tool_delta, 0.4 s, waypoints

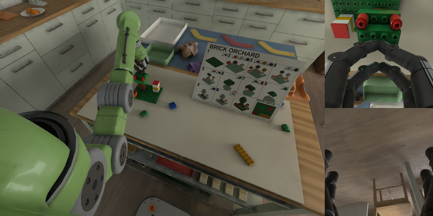R 589 692 -197, 16 98 -13, 63 0 77, 126, tips 18 -74 147, 18 74 147, -18 74 147, -18 -74 147. L -113 492 653, 7 98 20, -95 0 32, 0, tips 18 4 147, 18 -7 147, -18 -4 147, -18 6 146. Base. Head 24 52. Camera 1509, 0 79 61, 100 0 0

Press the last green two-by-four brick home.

R500500500i500500500m500500500r500500500 L503500513t500489495i500517492m500516492r500484492 B500500500 E501500
